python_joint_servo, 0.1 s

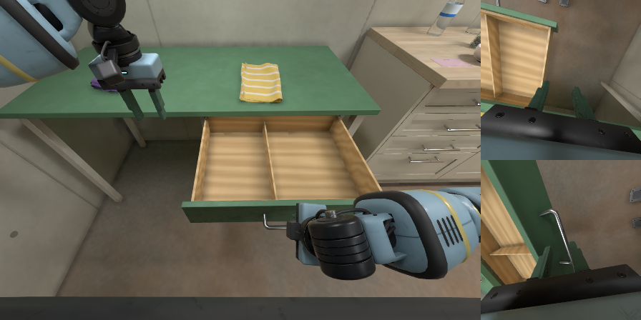R joints 98 41 -96 143 38 -97 16, 369 -143 781, 43 0 -90, -90 8 -43, 34. L joints 128 37 -81 89 96 -103 54, 557 208 987, 0 -1 -100, -1 100 -1, 44. Torso joints 351. Base. Head 0 51. Camera 209 0 1246, 63 0 -78, 0 -100 0
right.servo_j([1.716, 0.714, -1.677, 2.503, 0.664, -1.696, 0.276])
right.gripper.move(0.034)
left.servo_j([2.233, 0.654, -1.409, 1.559, 1.675, -1.798, 0.939])
left.gripper.move(0.044)
torso.move(0.351)
base.move(0.000, 0.000, 0.000)
head.move(0.001, 0.890)

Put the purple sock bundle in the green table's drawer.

right.servo_j([1.784, 0.718, -1.497, 2.486, 1.001, -1.732, 0.354])
left.servo_j([2.235, 0.653, -1.408, 1.558, 1.676, -1.800, 0.939])
